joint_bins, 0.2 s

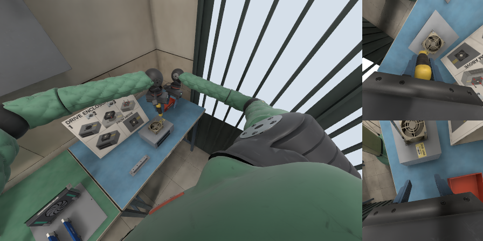R joints 26 55 -28 103 85 -94 -77, 684 -402 163, -12 41 -91, 96 28 0, 60. L joints 83 3 -94 99 82 -87 -131, 604 -269 256, 0 0 -100, 74 68 0, 29. Torso joints 878. Base. Head -38 50. Camera 125 -55 772, 50 -39 -77, -62 -79 0

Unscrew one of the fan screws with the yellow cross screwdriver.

128 128 128 128 128 128 128 138 126 127 130 128 126 125 174 0 128 128 128 128 128 128
